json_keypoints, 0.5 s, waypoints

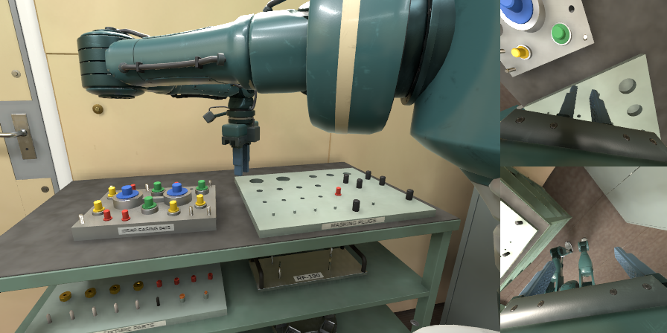R 341 -187 249, 0 0 -100, 0 -100 0, 110. L 336 458 89, 0 1 -100, 99 -11 0, 25. Base. Camera -270 210 292, 90 33 -29, 34 -94 -1
{"right": {"points": [340.7, -186.9, 368.6, 340.7, -121.9, 248.6, 340.6, -251.9, 248.6]}, "left": {"points": [336.4, 457.0, 208.8, 358.2, 455.4, 88.7, 313.9, 460.5, 88.9]}, "base": [0.0, 0.0, 0.000]}

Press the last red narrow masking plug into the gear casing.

{"right": {"points": [340.8, -187.1, 368.4, 340.8, -122.0, 248.5, 340.7, -252.0, 248.4]}, "left": {"points": [397.7, 266.5, 208.6, 419.7, 264.1, 88.6, 375.4, 269.2, 88.7]}, "base": [0.1, 0.0, 0.000]}
